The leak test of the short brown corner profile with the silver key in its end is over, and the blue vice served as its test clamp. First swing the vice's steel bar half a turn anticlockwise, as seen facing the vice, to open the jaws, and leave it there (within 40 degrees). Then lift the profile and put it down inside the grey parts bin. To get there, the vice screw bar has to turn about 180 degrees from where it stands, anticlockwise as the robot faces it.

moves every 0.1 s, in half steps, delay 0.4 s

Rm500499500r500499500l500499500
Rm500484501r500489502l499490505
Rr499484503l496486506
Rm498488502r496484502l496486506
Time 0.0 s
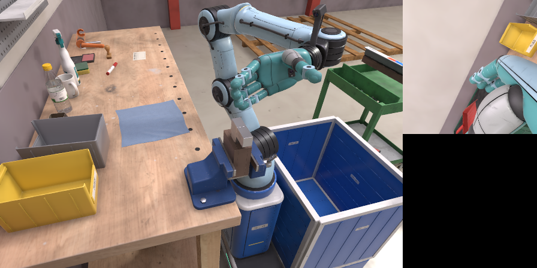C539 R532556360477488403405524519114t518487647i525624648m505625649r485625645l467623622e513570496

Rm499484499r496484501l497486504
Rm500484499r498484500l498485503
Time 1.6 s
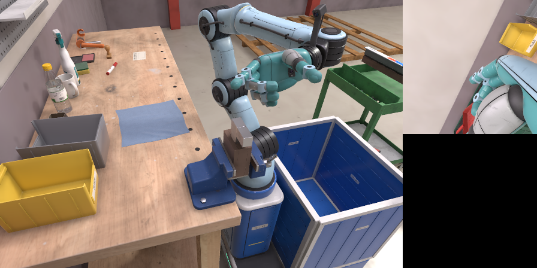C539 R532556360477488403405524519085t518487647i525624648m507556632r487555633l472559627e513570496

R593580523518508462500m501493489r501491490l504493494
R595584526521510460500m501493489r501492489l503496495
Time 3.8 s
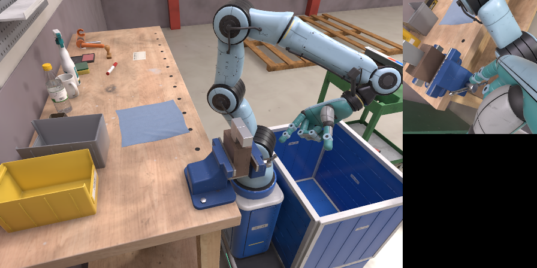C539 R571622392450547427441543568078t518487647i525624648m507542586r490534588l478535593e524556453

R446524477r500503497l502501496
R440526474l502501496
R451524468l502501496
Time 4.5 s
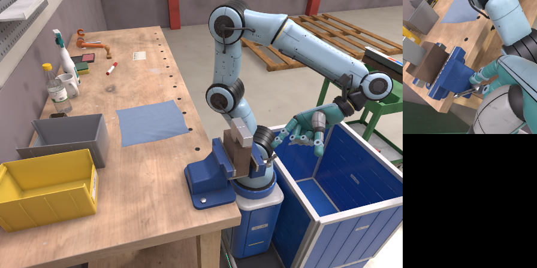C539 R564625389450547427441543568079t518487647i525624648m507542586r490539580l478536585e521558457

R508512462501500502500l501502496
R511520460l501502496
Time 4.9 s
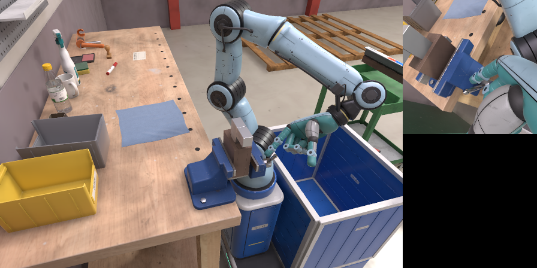C539 R560629383450547427441543569078t518487647i525624648m507542586r490539579l477537581e523558460

R514556460509496505500
R512562470509496505500
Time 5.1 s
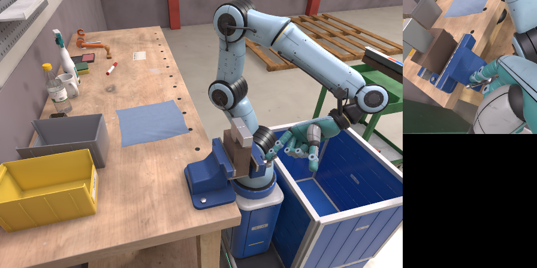C539 R560629380449547428441542569080t518487647i526627647m507542586r490539579l477538578e526557459

R510568477508496504500l501500500
R508570491508496504500
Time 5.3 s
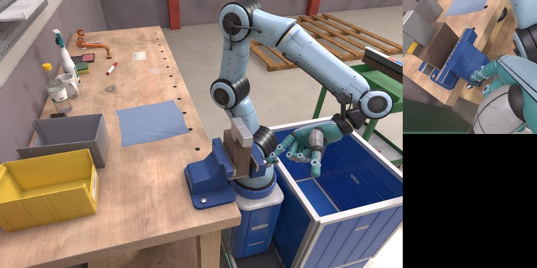C539 R561631377449547428441541570081t518487647i527629647m507542586r490539580l477539576e530556457

R504570502508496504500
R501568514509496505500
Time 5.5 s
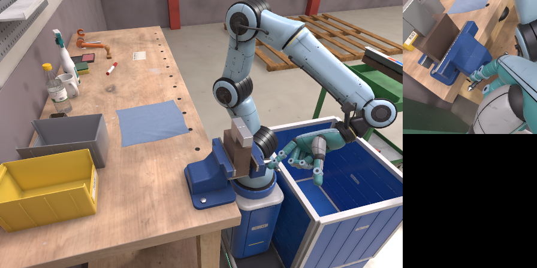C539 R562636374448549430440537570081t518487647i528629647m507542586r490539580l477540574e536555454

R497566525509496505500
R495560538511498504500
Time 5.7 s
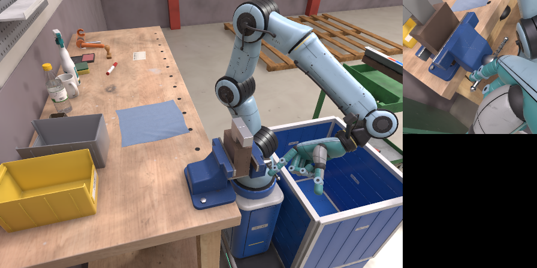C539 R563641371448550431438534571080t518487647i528628647m507542586r490539580l477540574e540555451

R492552548511498504500
R490542554511498504500
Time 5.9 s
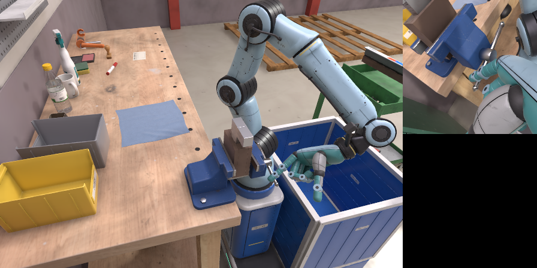C539 R563647371448551431437531571080t518487647i528626648m507542586r490539580l477540574e544555448

R489530560511498504500
R488520561511498504500
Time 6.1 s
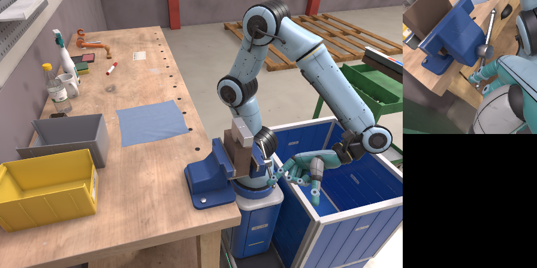C539 R563652373447551432435527571078t518487647i528624649m507542586r490539580l477540574e546556446

R487508557509500505500
R493500549508500504500
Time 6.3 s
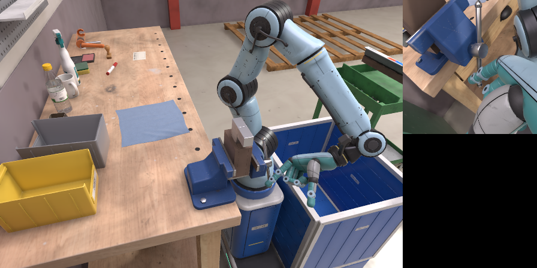C539 R562657376447553433434524571077t518487647i528622649m507542586r490539580l477540574e547556445

R506496539505500503500
R529496526504500502500
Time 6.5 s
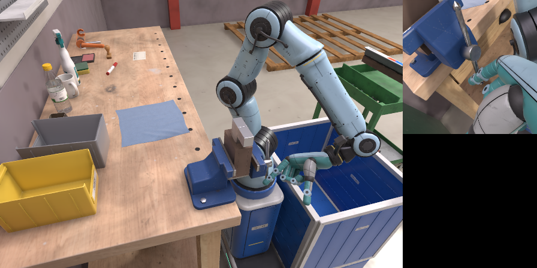C539 R562660381447554434433521571076t518487647i526620650m507542586r490539580l477540574e547556445

R554496513504498502500
R567476500506492498500
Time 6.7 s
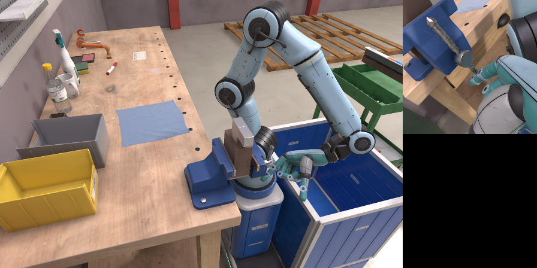C539 R561661386447555436432518571076t518487647i525619650m507542586r490539580l477540574e545557445

R565446488511482494500
R555412479517472492500
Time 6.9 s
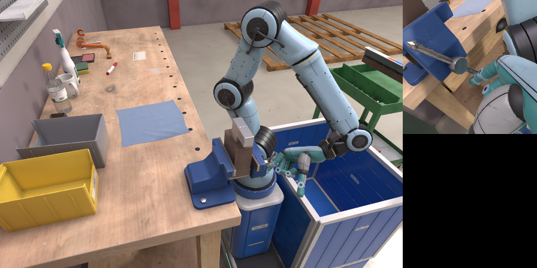C539 R561661390446555436432516571077t518487647i525621649m507542586r490539580l477540574e544557446

R550388473520464489500
R543378473521460491500
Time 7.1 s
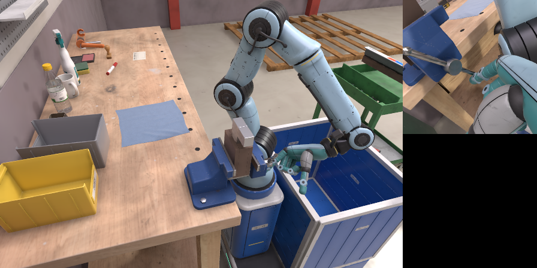C539 R564661391446556437431514571078t518487647i525624648m507542586r490539580l477540574e546556444

R535376474521456491500
R525380477519456492500
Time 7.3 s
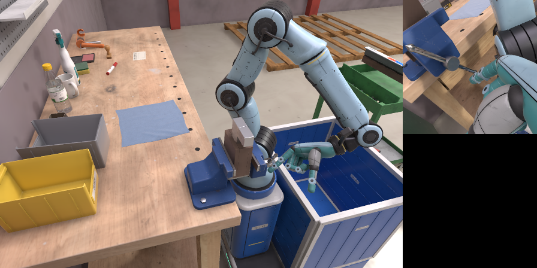C539 R570658391449558436429513569078t518487647i525624648m507542586r490539580l477540574e547556444

R516382479518454493500
R503388485515454496500
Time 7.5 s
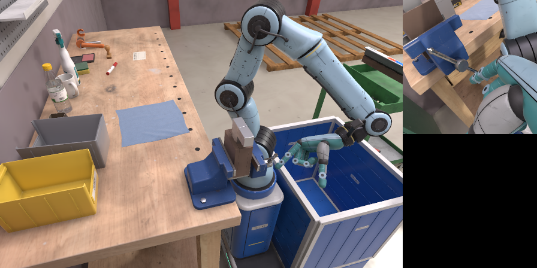C539 R575649389457563435423512562078t518487647i525624648m507542586r490539580l477540574e542555446

R491394489516454497500
R473402496516454500500
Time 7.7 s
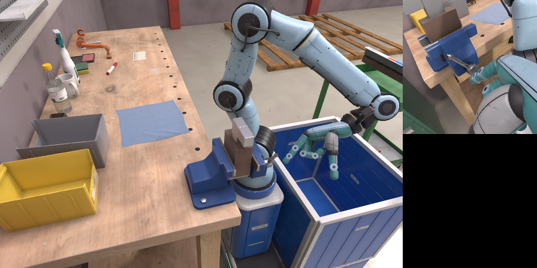C539 R579639387467569435416510553078t518487647i525624648m507542586r490539580l477540574e535554449

R459410500515454503500
R441418507515454506500
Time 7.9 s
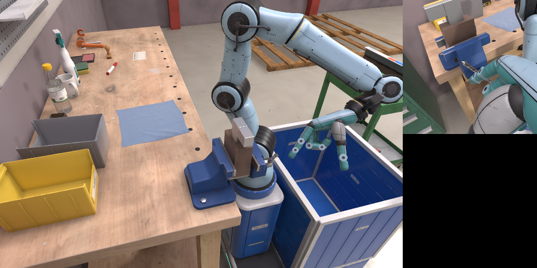C539 R581630385477573436410510543078t518487647i525624648m507542586r490539580l477540574e528554451

R425426512515456509500
R410434519516456510500
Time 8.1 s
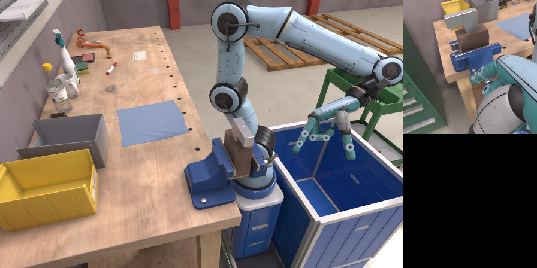C539 R581621384487576437405509531078t518487647i525624648m507542586r490539580l477540574e521555454

R396442525516456513500
R389448528516458513500
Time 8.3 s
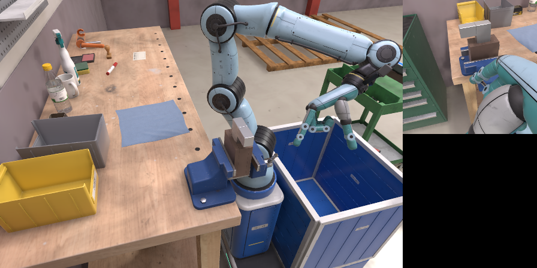C539 R579613384495580440402508518078t518487647i525624648m507542586r490539580l477540574e513557457

R383454530515460516500
R390462530514464514500
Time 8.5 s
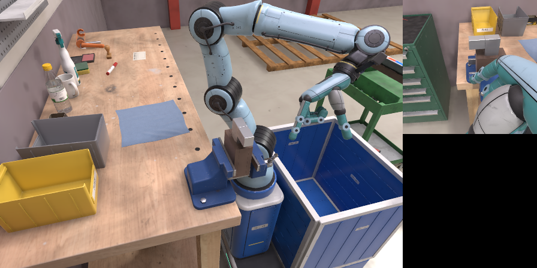C539 R574607385502583444400505505078t518487647i525624648m507542586r490539580l477540574e504561462

R405470526511470514500
R433480519506480511500
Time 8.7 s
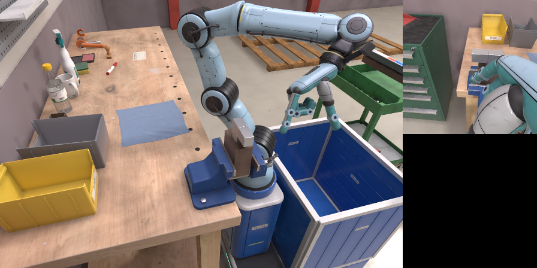C539 R566602387506585448400502492078t518487647i525624648m507542586r490539580l477540574e495566468

R462490510
hold
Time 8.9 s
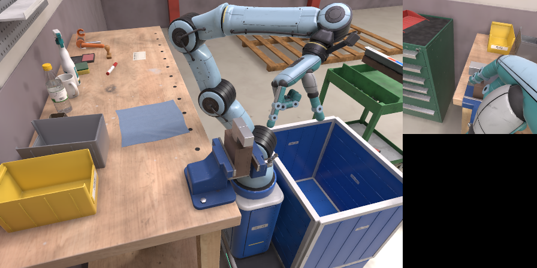C539 R556598389509588453402499480078t518487647i525624648m507542586r490539580l477540574e487572476

hold
hold
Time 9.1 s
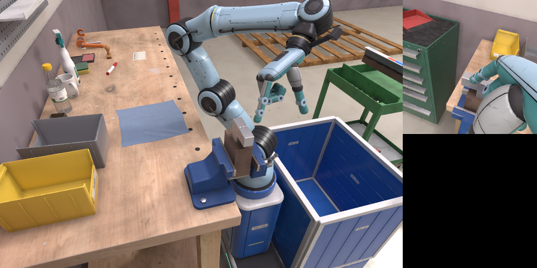C539 R548595392510590458405497470078t518487647i525624648m507542586r490539580l477540574e484578487

hold
R482498494501504502500t500502501i500498501m499508529r498505529l501500520
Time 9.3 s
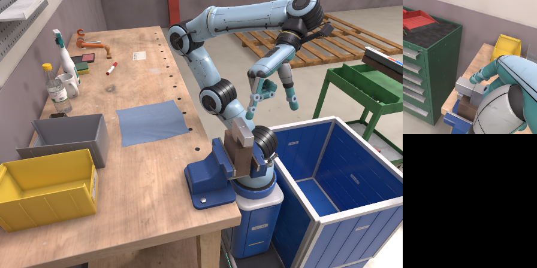C539 R543594393509591460406495466078t518487647i525624648m507542586r490539580l477540574e485581494

R464498491500506503500t500505501i500495501m498557563r496554564l496524550
R451498491498508504500t500508501i500492501m498558556r496563557l490565550
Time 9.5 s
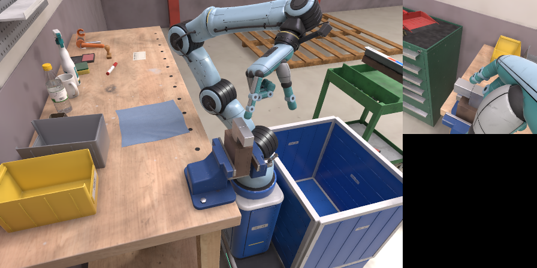C539 R543594393509591459406494466078t518487647i525624648m507542586r490539580l477540574e485582495

R447500492497510505500t500511501i500491500
R448502490498510507500t500509500i500490499
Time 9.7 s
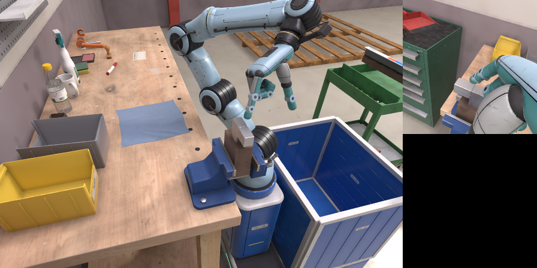C539 R543594393509591459406494466078t518487647i525624648m507542586r490539580l477540574e485582494

R447510489496510508500t500506500i500490499m500503500
R447518489496510508500i500490500
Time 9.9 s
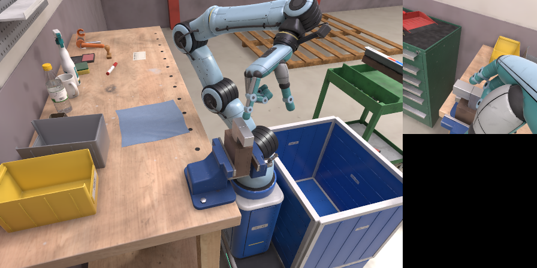C539 R541594393508591460406494467081t518489647i525621649m506554623r487549618l477542601e492582502

R452538492497508505500t500502499i500495501
R462558495497508505500t500505499i500496500
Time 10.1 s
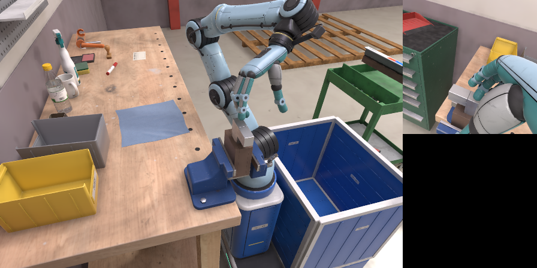C539 R536594392506591459405493469094t518495648i525615650m505598649r485597644l468595631e503583513

R475576497t500504500
R486586499t500504500
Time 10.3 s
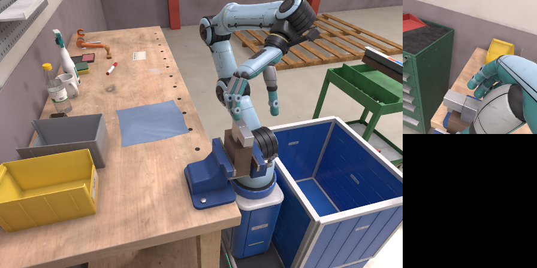C539 R532594391503591459405491472084t518502650i525608649m504600649r485601645l467603630e516583520

R494582499t500501500
R497572500t500506500i500497500m500499500
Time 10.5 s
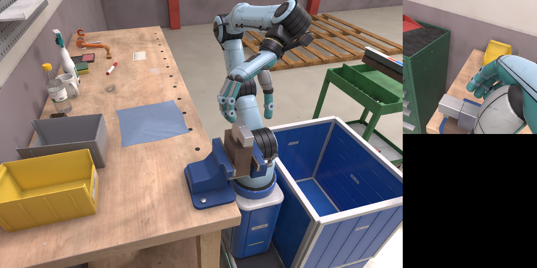C539 R528597390501591458404489474082t518502648i525603649m505600649r485601645l467604630e530583525

R498560501t500501500i500500501m500501500
R498552501t500503500i500501500m500501500
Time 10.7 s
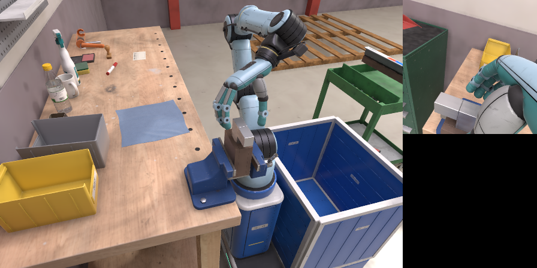C539 R525603389499591458404488476077t518506648i525601649m505600649r485601645l467604630e538585528

R500536500
R500520500
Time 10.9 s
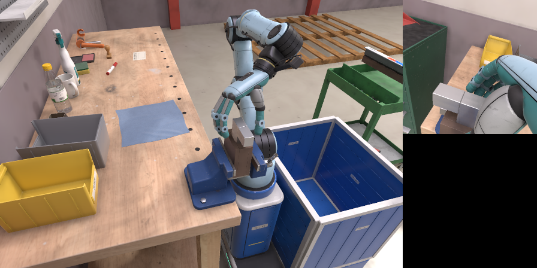C539 R525610389498591458404487476076t518507648i525600649m505600649r485601645l467604630e539587530

hold
hold
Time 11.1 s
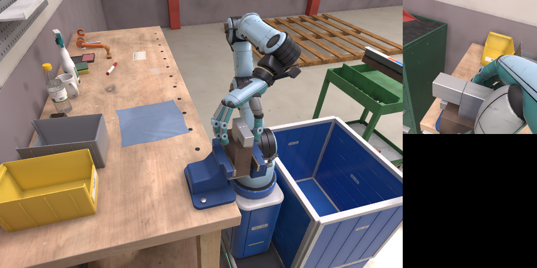C539 R525615389498590457404487476073t518509648i525599649m505600649r485601645l467604630e539588531

hold
Rt499503500i500497500m500497500r500497500l500497500
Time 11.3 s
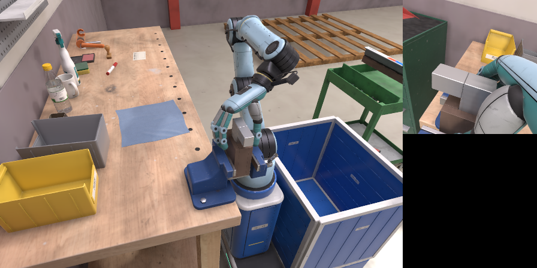C539 R524619389498590457404487476073t518510648i525600649m505601649r485601645l467604630e539589531

Rt499506500i500493500m500494500r500494500l500493500
Rt500509500i500490500m500491500r500491500l500490500
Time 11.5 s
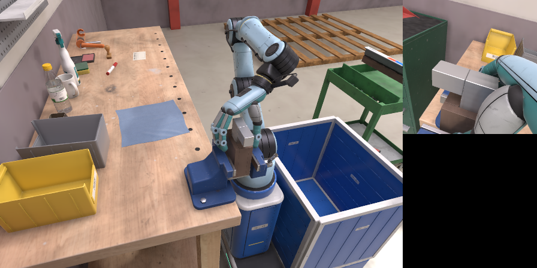C539 R524620389498590457404487476073t518510648i525601649m505601649r485601645l467604630e539589531

Rt500510500i500490500m500490500r500490500l500490500
Rt500510500i500490500m500489500r500489500l500495500
Rt500509500i500495500m500495500r500495500l500495500
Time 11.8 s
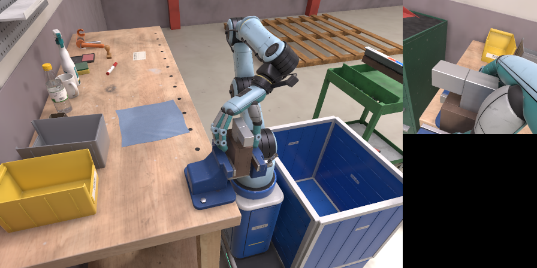C539 R524620389498590457404487476072t518511648i525600649m505601649r485601645l467603630e540589531

Rt500498500i500501500m500499500r500495500l500495500
Rt501510498i500495499m500498499r500499500l500495500
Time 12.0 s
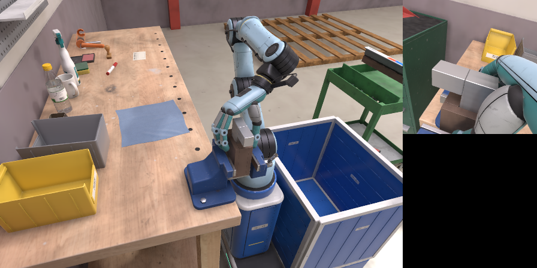C539 R524620389498590457404487476061t518516648i525594649m505595649r485595645l467596630e540589531

Rt502524494i500487497m500494498r500497499
Rt503537489i500480496m500490497r500496499
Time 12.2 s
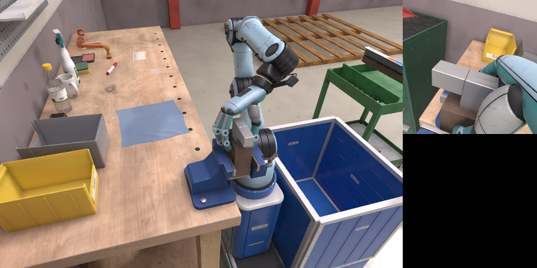C539 R524620389498590457404487476049t518522648i525589649m505588649r485588645l467591630e540589531

R500500500l501497500
Rt502536489i499479495m501489497
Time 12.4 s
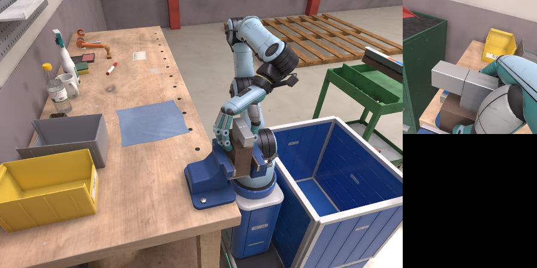C539 R524620389498590457404487476048t518522649i525588649m505588649r485587645l467588630e540589531

hold
Rt501535489l500498500
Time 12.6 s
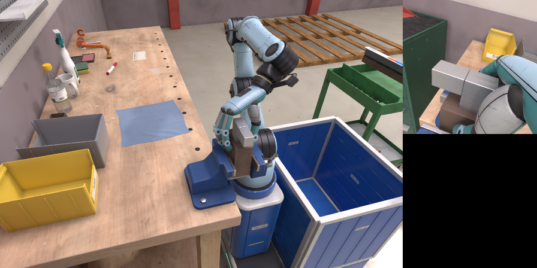C539 R524620389498590457404487476046t519524648i525587649m504587649r485586645l467586630e540589531

Rt501533490i500480495
Rt500531491i500481496m500491498
